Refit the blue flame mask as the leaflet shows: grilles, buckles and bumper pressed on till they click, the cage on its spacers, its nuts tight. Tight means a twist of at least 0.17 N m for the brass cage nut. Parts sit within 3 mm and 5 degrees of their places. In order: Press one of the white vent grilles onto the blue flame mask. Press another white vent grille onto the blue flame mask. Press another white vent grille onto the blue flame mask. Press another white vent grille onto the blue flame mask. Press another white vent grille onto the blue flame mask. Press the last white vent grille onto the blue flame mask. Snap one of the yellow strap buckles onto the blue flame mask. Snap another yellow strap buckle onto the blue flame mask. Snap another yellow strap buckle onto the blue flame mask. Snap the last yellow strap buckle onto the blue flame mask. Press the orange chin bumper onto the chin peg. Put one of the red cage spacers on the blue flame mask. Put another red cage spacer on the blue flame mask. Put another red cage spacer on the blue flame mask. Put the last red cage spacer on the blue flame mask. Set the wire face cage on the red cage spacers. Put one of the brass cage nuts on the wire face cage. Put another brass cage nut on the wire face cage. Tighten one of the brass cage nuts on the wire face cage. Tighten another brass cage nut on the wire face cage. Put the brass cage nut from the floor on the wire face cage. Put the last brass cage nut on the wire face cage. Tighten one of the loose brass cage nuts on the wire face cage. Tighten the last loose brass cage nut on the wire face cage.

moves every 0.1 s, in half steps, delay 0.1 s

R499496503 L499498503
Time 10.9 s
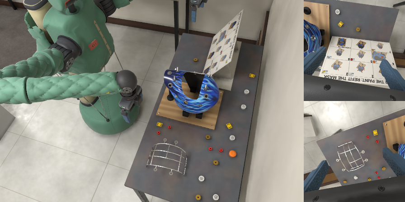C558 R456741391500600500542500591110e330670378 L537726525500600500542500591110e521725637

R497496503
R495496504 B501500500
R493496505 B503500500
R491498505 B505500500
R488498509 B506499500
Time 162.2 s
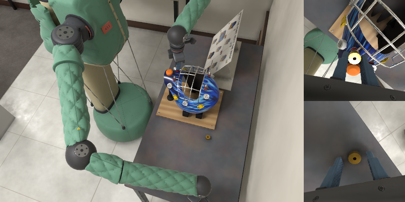C558 R524825314500600500429500429048e407722337 L507756463499600500519500402024e563684574

hold
R499496503500500500460
R499496503500500500460
R499496503500500500460
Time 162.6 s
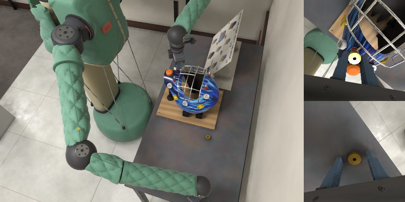C558 R523826314500600500429500429040e407722337 L507756463499600500519500402024e563684574

R499494503500500500470
hold
hold
R499492503
R498472507
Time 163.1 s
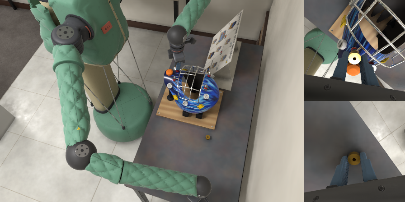C558 R523826314500600500429500429024e407722337 L507756463499600500519500402024e563684574

R500446517
R505426541500494500500
R506418562500488500500e507470497
R510416577500482500500
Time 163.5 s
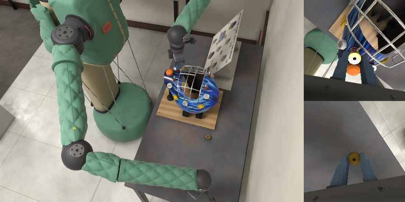C558 R524814320500600500431500427024e404719336 L507756463499600500519500402024e563684574

R509420586501478502500
R512428594501476502500
R514434593500476500500
R514438595500476500500e527482505
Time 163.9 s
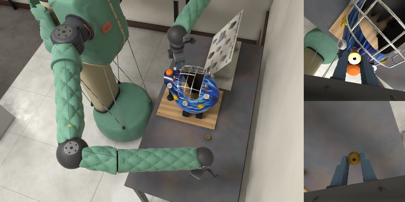C558 R526799338500600500444500417024e403712335 L507756463499600500519500402024e563684574

R515438597501476502500
R513438598501474502500
R514438599502474499500
R513438596502476499500e540482509
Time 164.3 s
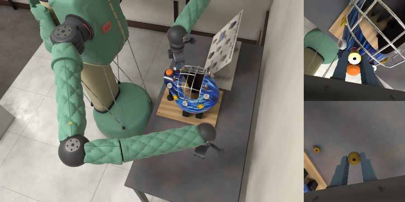C558 R530786358500600499461499408024e406707335 L507756463499600500519500402024e563684574

R513436596500476500500
R513436596500476500500
R512438594501476502500
R511440598501476502500e558484517
